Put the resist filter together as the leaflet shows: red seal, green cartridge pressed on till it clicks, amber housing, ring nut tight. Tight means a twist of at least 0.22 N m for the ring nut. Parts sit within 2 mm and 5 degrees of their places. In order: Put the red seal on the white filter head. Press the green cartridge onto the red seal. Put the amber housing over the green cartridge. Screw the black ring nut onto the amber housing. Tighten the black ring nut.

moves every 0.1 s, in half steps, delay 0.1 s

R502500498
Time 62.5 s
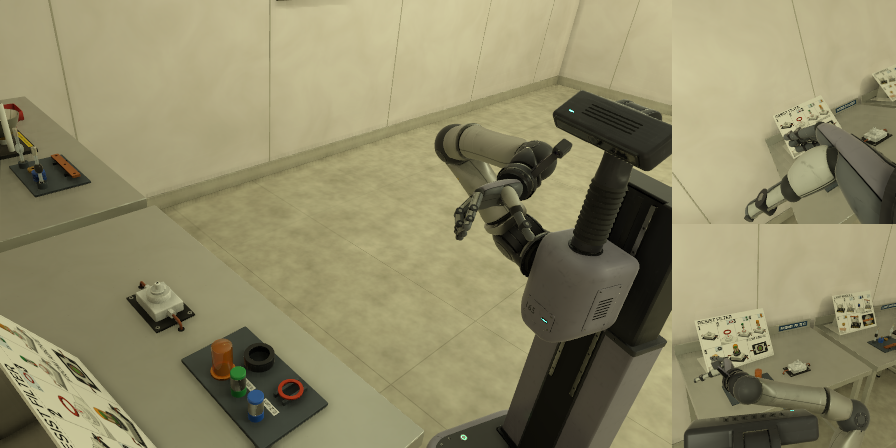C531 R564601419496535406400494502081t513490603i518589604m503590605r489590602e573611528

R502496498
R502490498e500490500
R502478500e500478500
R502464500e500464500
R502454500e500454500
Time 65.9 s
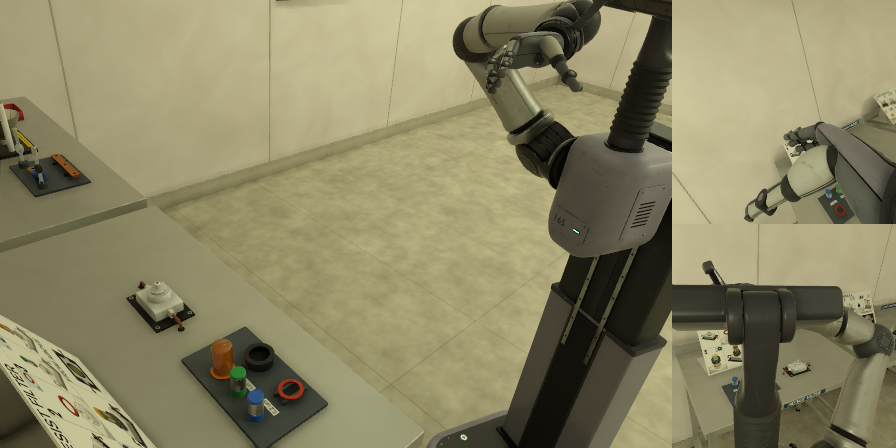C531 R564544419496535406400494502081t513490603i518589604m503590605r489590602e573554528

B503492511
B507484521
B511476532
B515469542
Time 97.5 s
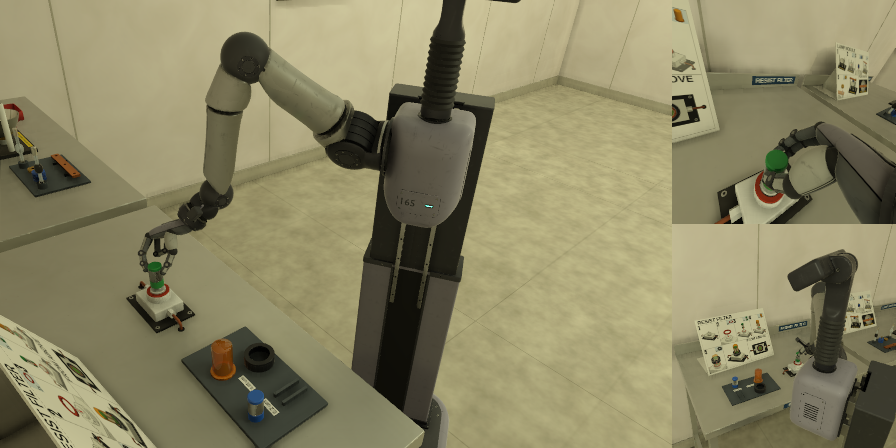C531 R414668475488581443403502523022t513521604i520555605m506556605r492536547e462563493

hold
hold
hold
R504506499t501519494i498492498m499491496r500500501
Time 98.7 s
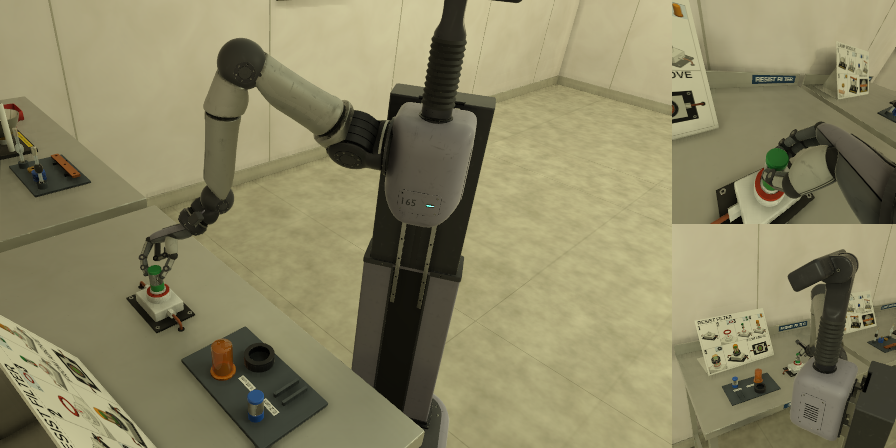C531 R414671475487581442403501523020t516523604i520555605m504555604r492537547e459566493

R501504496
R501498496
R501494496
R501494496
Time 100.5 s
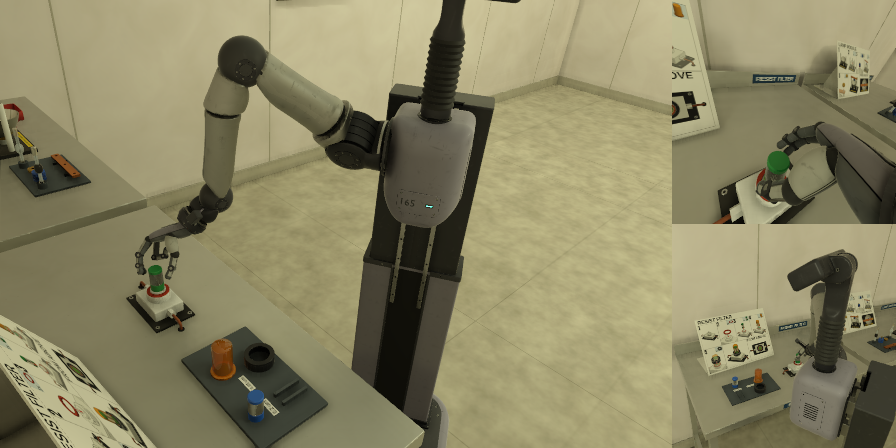C531 R414670474488581443403502523047t513510604i520568605m505569605r492535552e461564493

hold
hold
R502496500
R505484503
R505470507
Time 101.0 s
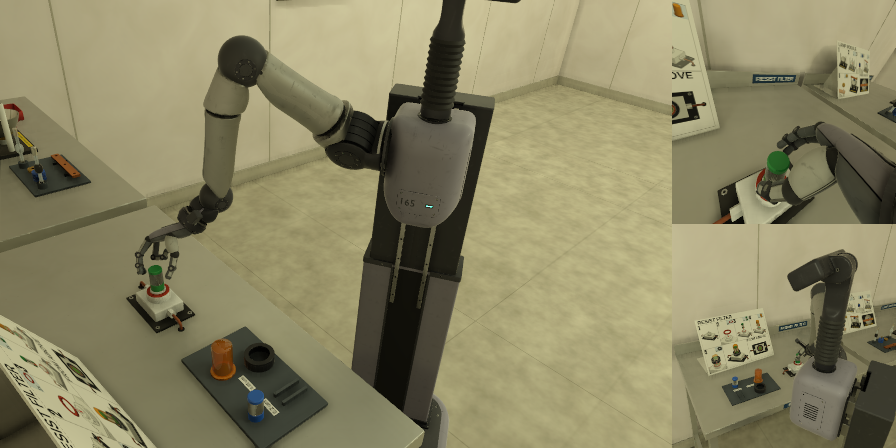C531 R414669474488581443403502523047t513510604i520568605m505569605r492534555e461564493

R506456511
R508450511500498502500i500501500m500501500
R520456490498490500500e529466502
R538470466496482501500t500499500i500502500m500502500e527478482
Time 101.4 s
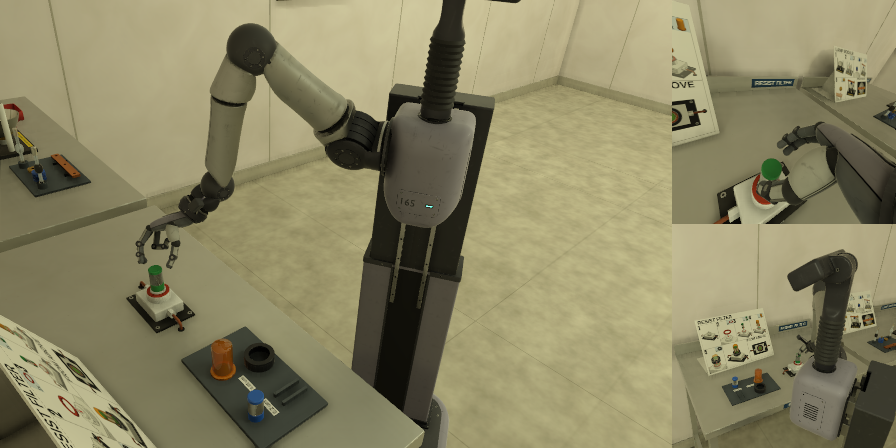C531 R415662475489581442402501521047t513510604i520569605m505569605r492534555e466558495

R559484437494470499500m500501500e520488476
R576494418492462500500t500498500i500502500m500502500e512496479
R584498406490458500500t500498500m500501500e506500487
R587500403488456500500t500498500i500502500m500502500e500504488
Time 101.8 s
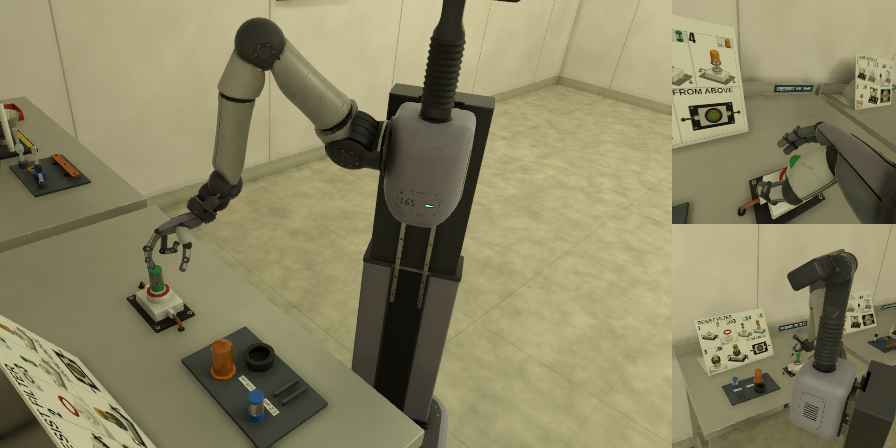C531 R424660465499579439400502505050t513508604i520571605m506571605r492534555e468556492

R587502402488456500500t500498500e497508486
R589502401488454500500t500498500i500502500m500502500e495512483
R589508405489456498500
R587512412489460498500
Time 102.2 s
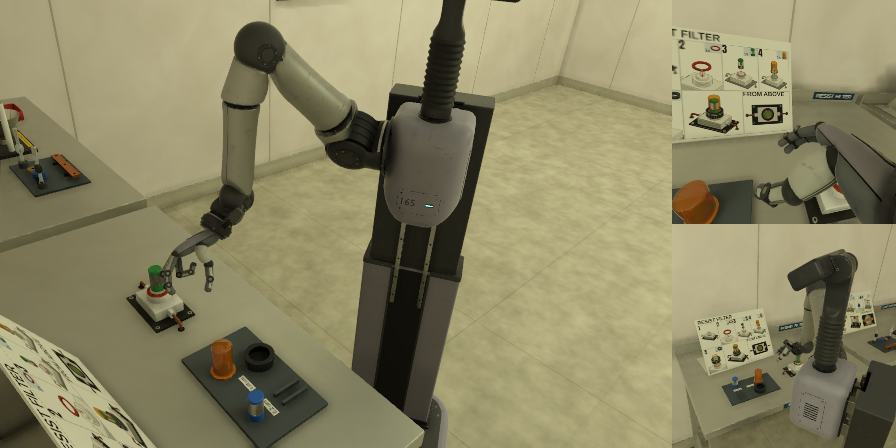C531 R439661448515575435402501479054t513506604i520573605m506573605r492534555e469557489

R570524431492468500500t500499500
R553536449492476500500
R533542469496484501500
R519538482
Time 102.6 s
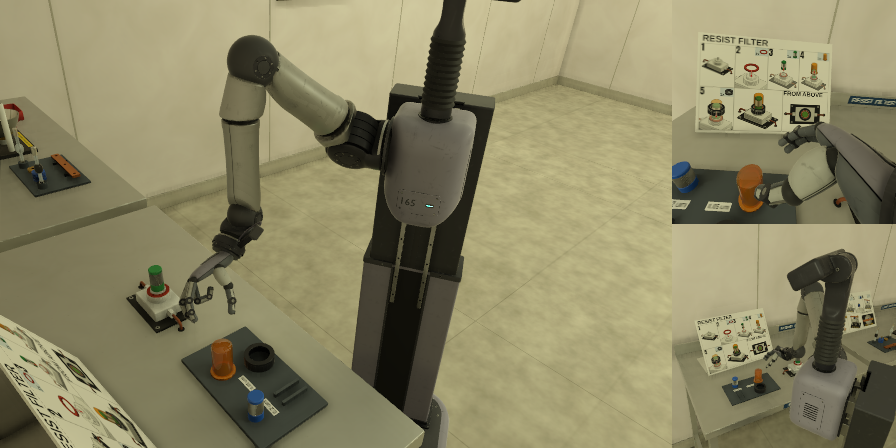C531 R452666436528571436408500461055t513506604i520573605m506573605r492534555e465564483

R509524492
hold
hold
hold
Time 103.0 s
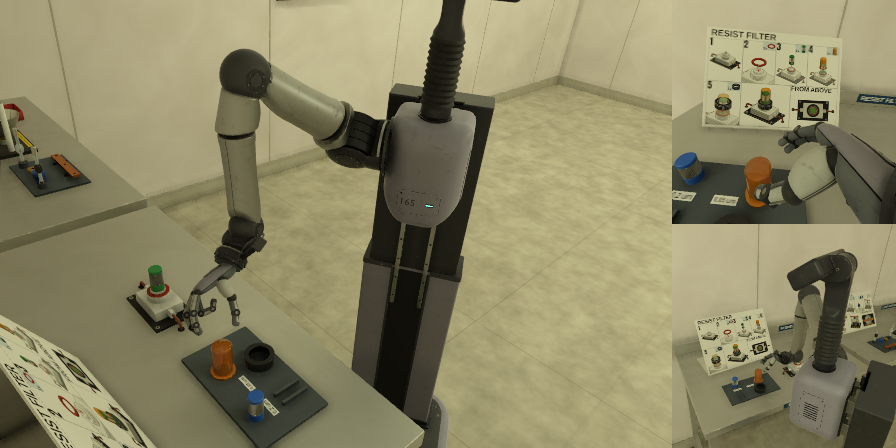C531 R453669435528571436409500459055t513506604i520573605m506573605r492534555e463567481

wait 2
R505510493
R508520486
R510532478
R510534476
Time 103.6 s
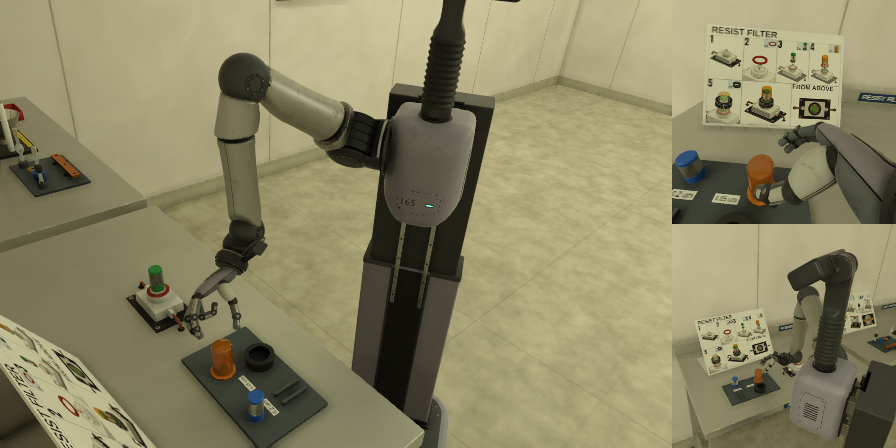C531 R453671434528571436409500459055t513506604i520573605m506573605r492534555e463569480

R510532478
R509526482
R508520486
R506516489
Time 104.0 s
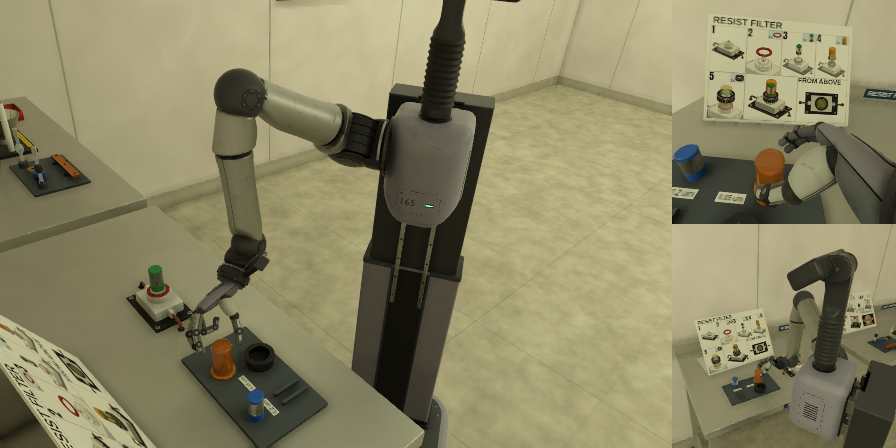C531 R454677430528571436409500459055t513505604i520573605m506573605r492534555e461574477

hold
R504504497
hold
Rt500504500i500496500m500496500
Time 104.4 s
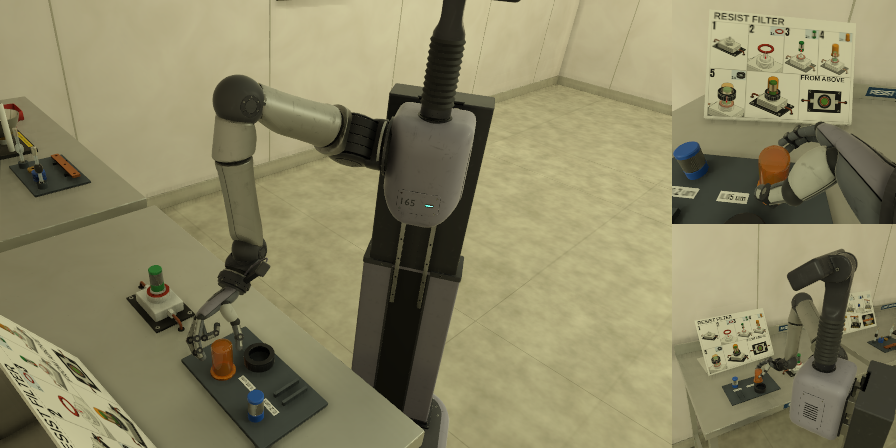C531 R455679429528571436409500459055t513505604i520573605m506573605r492534555e461577475

Rt500505500i500495500m500495500
Rt500505500i500495500m500495500
Rt500505500i500495500m500495500
Rt500504500i500495500m500495500
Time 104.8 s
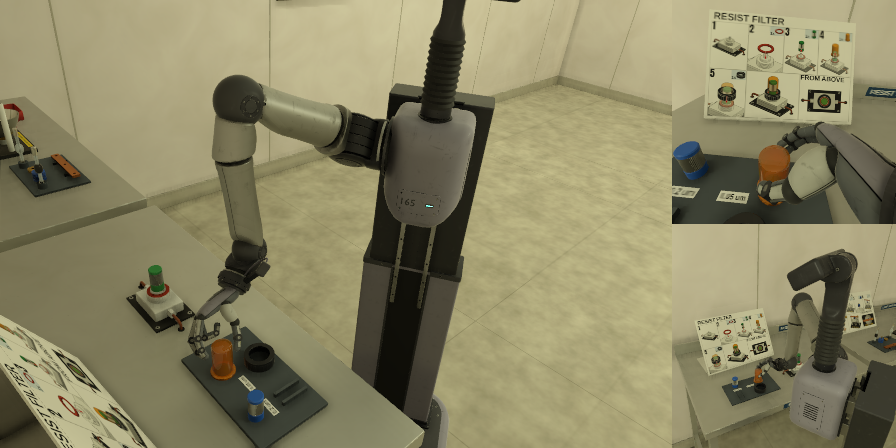C531 R455679429528571436409500459044t513511605i520567605m506567605r492534555e461577475

Rt500504500i500495500m500495500
Rt500504500i500495500m500495500
Rt500504500i500495500m500495500
Rt500499500i500497500m500498500
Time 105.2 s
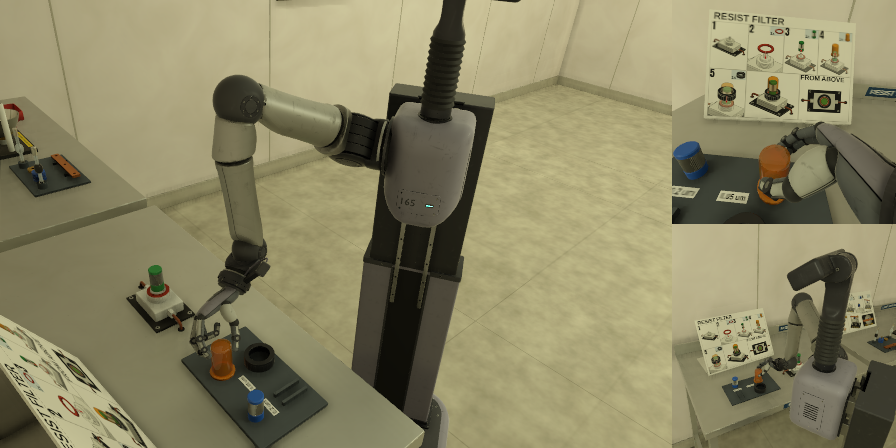C531 R455679429528571436409500459036t513514605i520562606m506562605r492534555e461577475

Rt500504499
Rt500510498i499497499m500498499r500500498
Rt501514498i499496499m500496499
Rt501512498i499495499m500495498r500500497
Ri499493499m500493498
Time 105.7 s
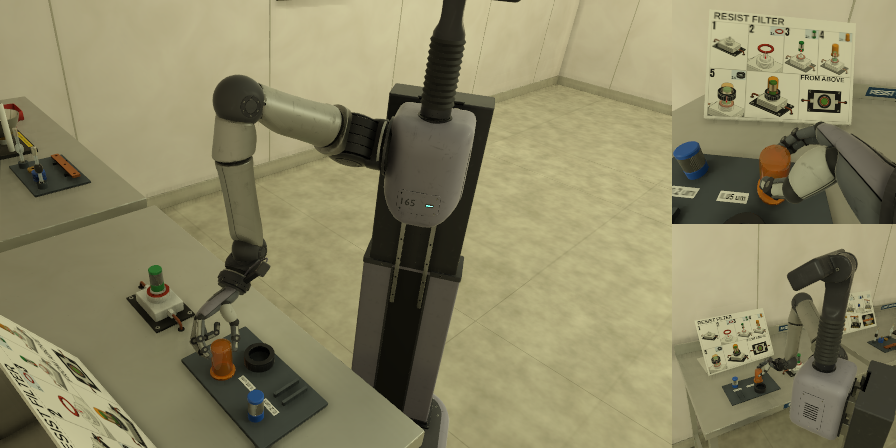C531 R455679429528571436409500459034t513515604i520562605m506562605r492534554e461577475

Rr500500498
Rr500500498
R502496500
R504488499t501512498m499494499r500500498
R504476501
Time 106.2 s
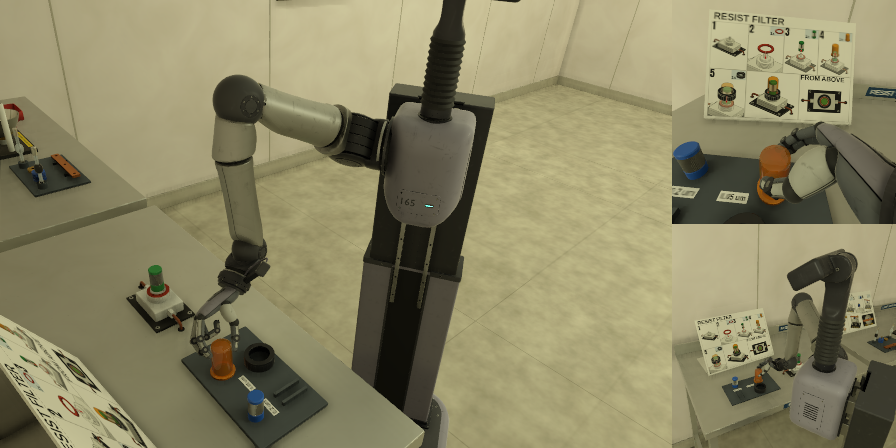C531 R455679429528571436409500459034t513515604i520561605m506561605r492534550e461577475

R504460501i500494499r500501498
R502448502
R500446502
R502454502
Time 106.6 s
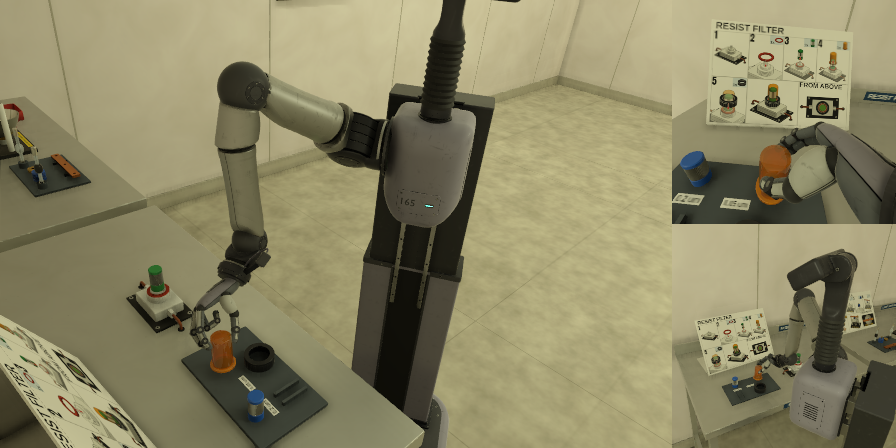C531 R455672429528571436409500459034t513515604i520561605m505561605r492535548e463571477

R502470500r500501499
R502484500
hold
hold
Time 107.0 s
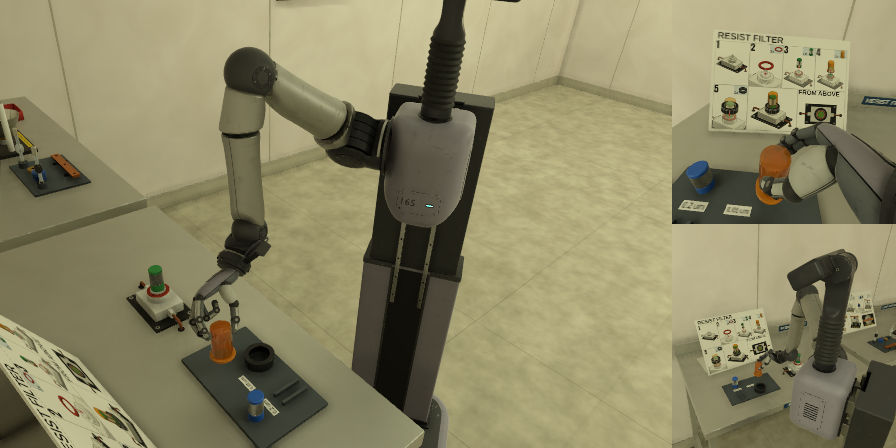C531 R455667429528571436409500459034t513515604i520561605m505561605r492536547e465566480

hold
R502484500
R502468500
R500444502
R495430507e536442538
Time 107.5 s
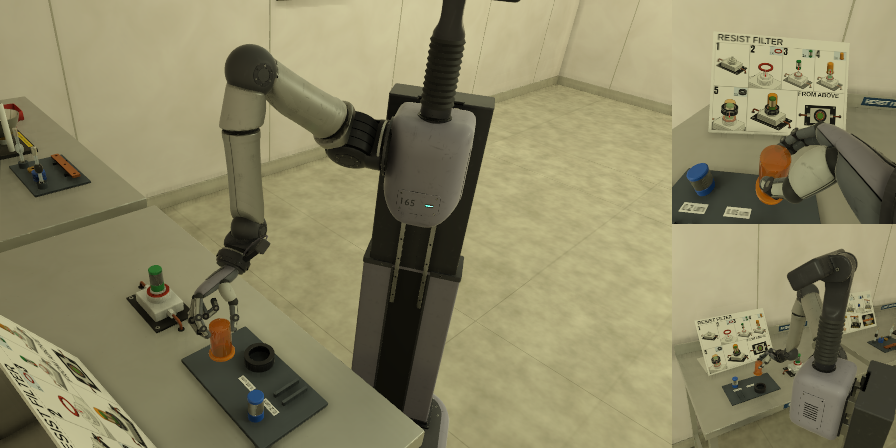C531 R455665429528571436409500459034t513515604i520561605m505561605r492536547e466564481

R479426518500504500500
R462432536502508500500
R442452558502512502500e519462557
R428472579502514502500e518476531
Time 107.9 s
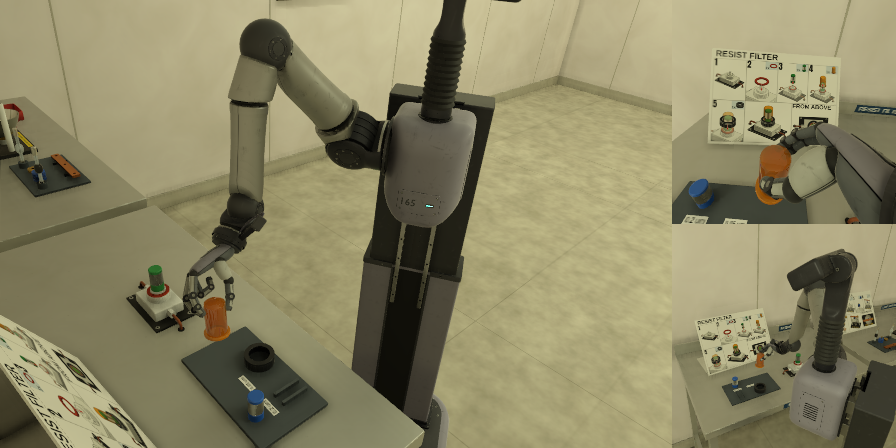C531 R452654431527572436408500461034t513515604i520561605m505561605r492536547e472554489

R420488593504518501500e518488499
R418494600504518501500e515498475
R418496600505518503500e503506475
R418500600505518503500e491516477
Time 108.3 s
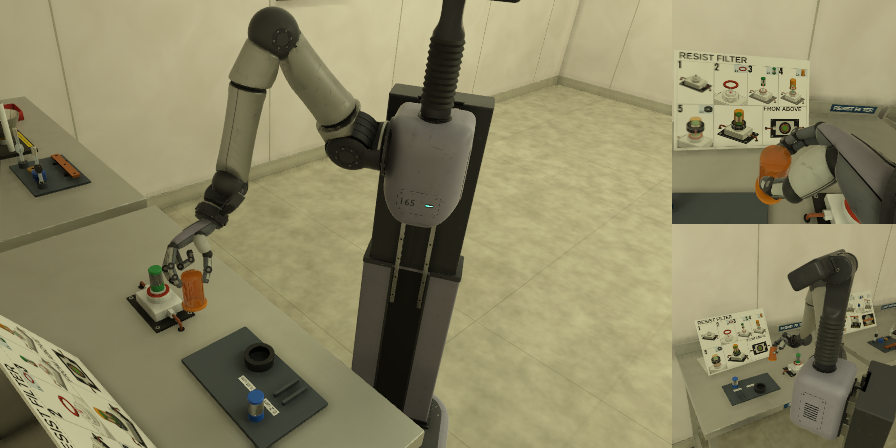C531 R438651446521573435405500470034t513515604i520561605m505561605r492536547e475551491

R417500596505518503500e481520487
R418498593504518501500e476520501
R426498582504518501500
R438500569502514502500
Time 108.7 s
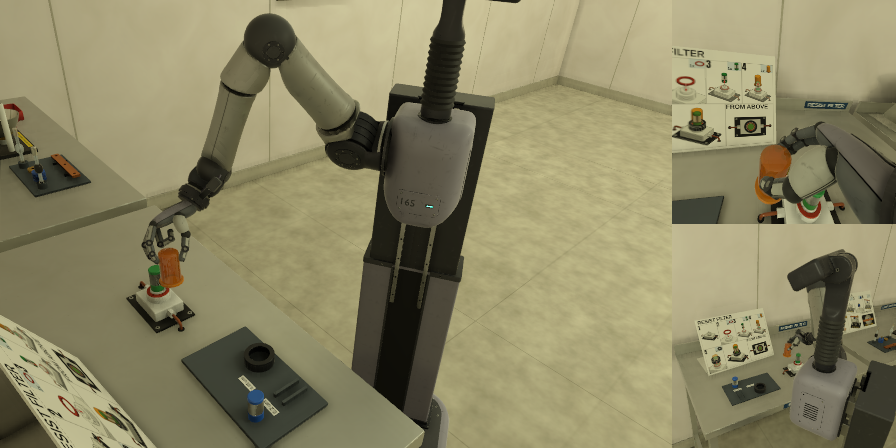C531 R424651463513575435402500480034t513515604i520561605m505561605r492536547e473554489

R455506552502510502500
R470510536502508502500
R485510519
hold
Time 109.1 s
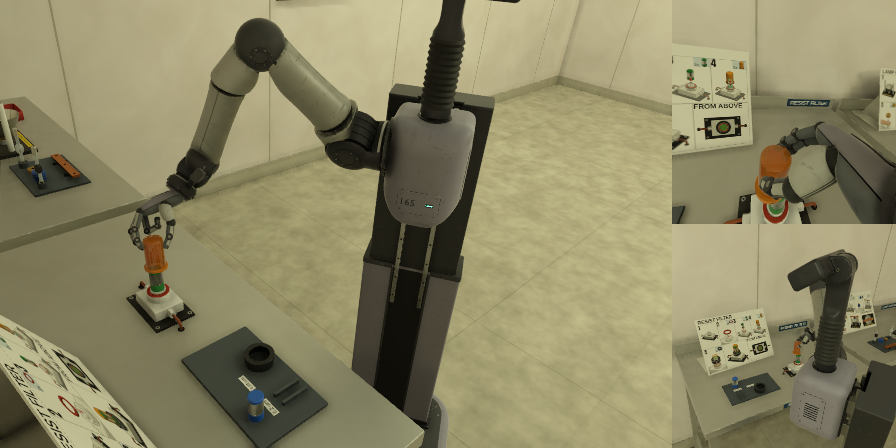C531 R414652473509576435401500486034t513515604i520561605m505561605r492536547e468556492

R500500502
hold
hold
hold
R500504500502500502500
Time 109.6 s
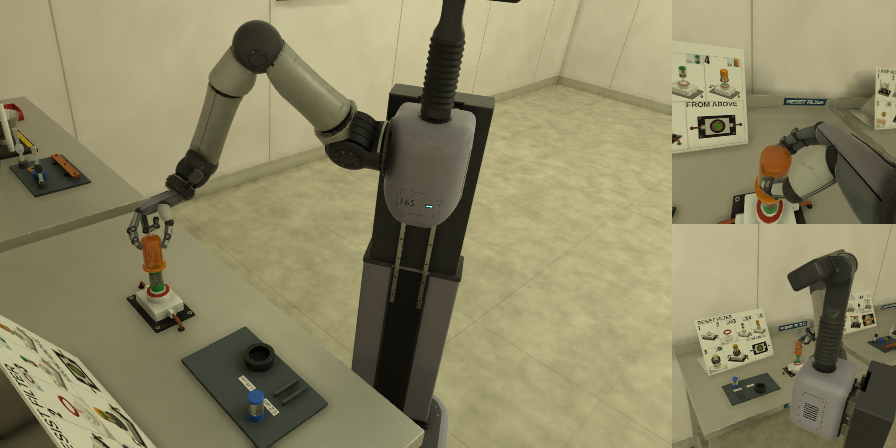C531 R413652474508576435401499488034t513515604i520561605m505561605r492536547e467557492

R500508502506500501500
R500514502
R500518502
R502524502
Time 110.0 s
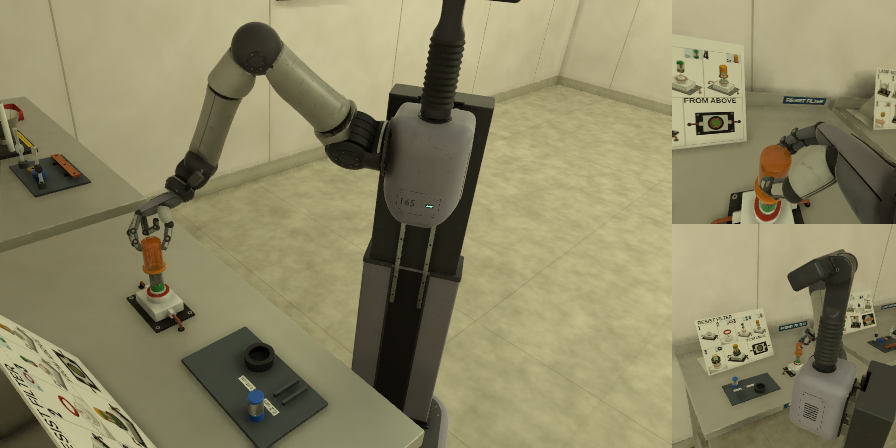C531 R413654474507578437401499487034t513515604i520561605m505561605r492536547e467558491

R502530502
R502538500
R502544500
R502542500
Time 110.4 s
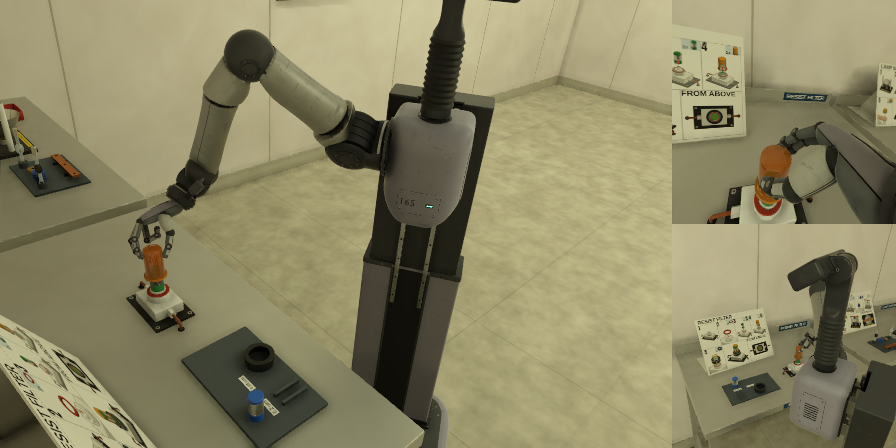C531 R413661474507578437401499487034t513515604i520561605m505561605r492536547e462563492

R502536502
R502528502
R502520500
R502514498
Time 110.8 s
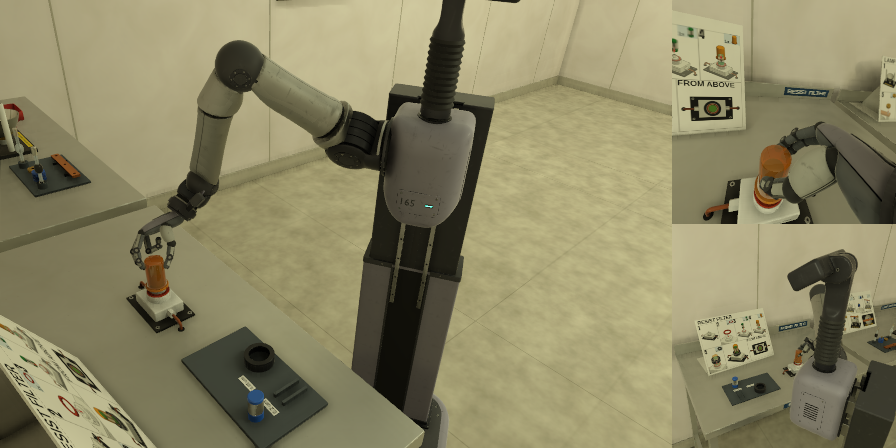C531 R413666475507578437401499487034t513515604i520561605m505561605r492536547e460566492

R502512498
R502508500
hold
Ri498493499m501494498
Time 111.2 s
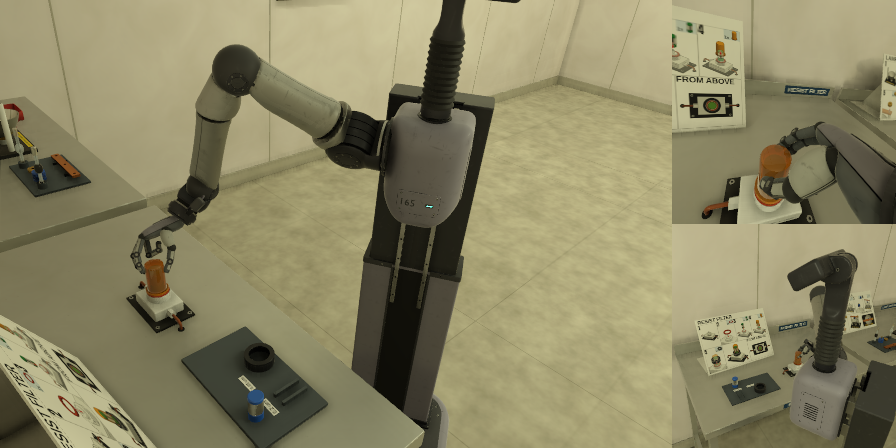C531 R413668474507578437401499487034t513515604i521561605m505561605r492536547e458568492

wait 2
Rt500506499i500497499m500497499
R504500499t500501500i501500500m499500500
Rt500499500i500502500m499502500
Rt500498500i500503500m500503500
Rt500496500i500504500m500504500
Rt500492500i500509500m500509500r500499502
